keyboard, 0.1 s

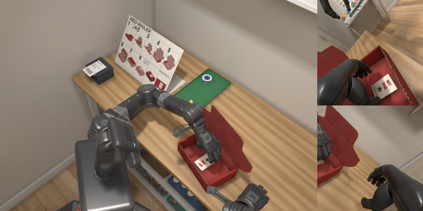R 302 1014 392, 16 97 16, 68 -23 70, 44, tips 15 17 124, 21 77 125, 4 76 125, -12 77 121, -27 79 110. L 198 1155 651, 10 99 7, -58 0 81, 64, tips 15 -7 124, 21 -86 125, 4 -86 125, -13 -87 121, -28 -89 109. Base. Camera 2045, -1 78 63, 100 1 0

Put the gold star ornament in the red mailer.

R> x1 L> a10 r6 w11 q3
